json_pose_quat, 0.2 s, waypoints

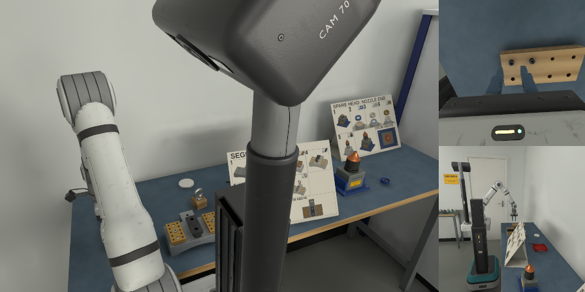R 117 -479 92, 0 -1 -100, -3 -100 1, 31. Base. Camera 79 369 806, -36 -81 -47, -91 41 0
{"arm": {"position": [0.117, -0.479, 0.092], "rotation": [0.004, 1.000, -0.014, 0.002], "gripper": 0.031}, "base": [0.000, 0.000, 0.000]}

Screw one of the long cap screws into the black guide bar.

{"arm": {"position": [0.117, -0.479, 0.080], "rotation": [0.004, 1.000, -0.020, -0.001]}}
